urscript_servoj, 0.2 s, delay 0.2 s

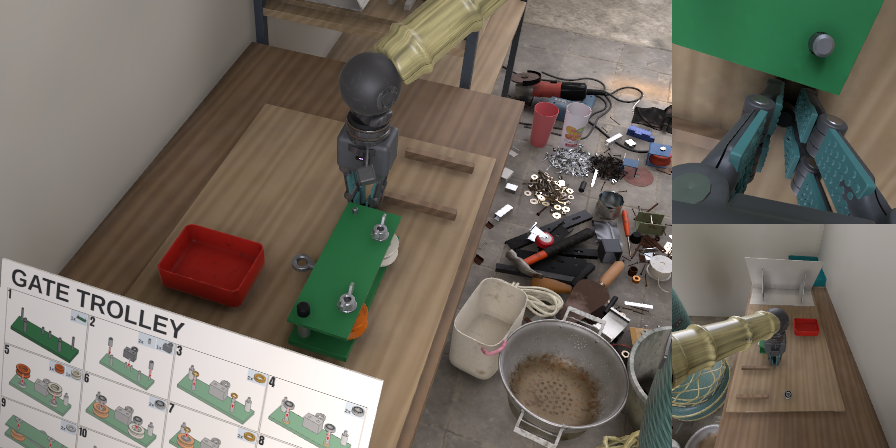R joints 126 30 52 111 -65 -65 -36, 678 -78 32, 0 0 -100, 98 18 -1, 13. Torso joints 411. Camera 287 699 875, 35 -61 -72, -86 -50 1
servoj([2.1997, 0.5313, 0.9107, 1.9337, -1.1339, -1.1403, -0.6283])
rq_move(225)
set_torso([0.411])

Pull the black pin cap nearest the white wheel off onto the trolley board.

rq_move(189)
